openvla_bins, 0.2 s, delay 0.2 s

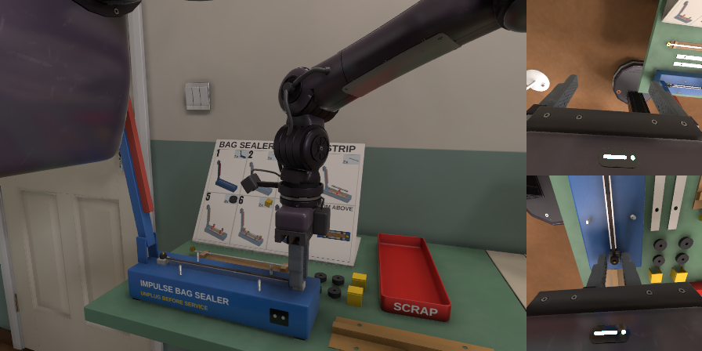R 58 162 539, 0 98 19, 35 -17 92, 22. L -387 -153 789, 0 98 18, 94 6 -33, 110. Base. Camera 341, 0 -98 -18

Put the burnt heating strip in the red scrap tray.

128 127 127 128 128 128 1 128 128 128 128 128 128 255 128 128 128
